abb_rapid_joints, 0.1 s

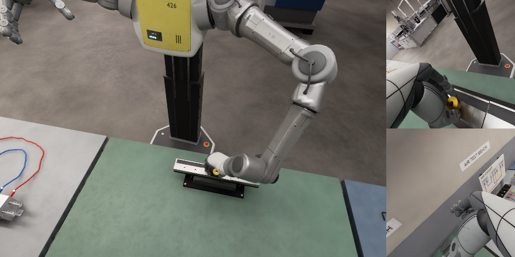R joints 103 68 -53 121 -109 92 -31, 561 -101 1511, 58 62 -53, 65 -75 -17, 104, tips 9 -10 133, 25 112 135, 7 113 135, -11 113 131. L joints 71 67 -114 81 -33 58 50, 510 331 962, 1 -1 -100, 54 84 0, 22, tips 15 -32 134, 25 -69 136, 6 -70 135, -12 -65 132. Torso joints 890. Camera 911 333 1727, -60 -16 -79, -27 96 2
T_ROB_R: MoveAbsJ [103.5,68.4,-52.6,120.6,-109.0,91.7,-31.1], vmax, fine, tool0;
T_ROB_R: g_MoveTo 103.7;
T_ROB_R: Set_thumb [8.8,-9.9,133.1];
T_ROB_R: Set_index [24.9,112.2,134.9];
T_ROB_R: Set_middle [6.5,112.7,135.4];
T_ROB_R: Set_ring [-11.4,113.1,131.4];
T_ROB_L: MoveAbsJ [71.1,67.3,-113.7,81.1,-33.3,58.1,49.7], vmax, fine, tool0;
T_ROB_L: g_MoveTo 21.6;
T_ROB_L: Set_thumb [15.5,-31.6,134.0];
T_ROB_L: Set_index [25.0,-69.0,135.6];
T_ROB_L: Set_middle [6.1,-69.7,134.7];
T_ROB_L: Set_ring [-11.6,-64.7,131.6];
Set_torso [889.6];

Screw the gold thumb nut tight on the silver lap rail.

T_ROB_R: MoveAbsJ [103.4,68.5,-52.6,120.7,-108.9,91.7,-31.0], vmax, fine, tool0;
T_ROB_L: MoveAbsJ [75.9,59.4,-117.3,75.1,-42.4,71.5,33.8], vmax, fine, tool0;
T_ROB_L: g_MoveTo 6.2;
T_ROB_L: Set_thumb [16.4,-52.5,127.0];
T_ROB_L: Set_index [22.9,-55.8,131.5];
T_ROB_L: Set_middle [6.1,-64.5,132.9];
T_ROB_L: Set_ring [-11.6,-64.7,131.7];
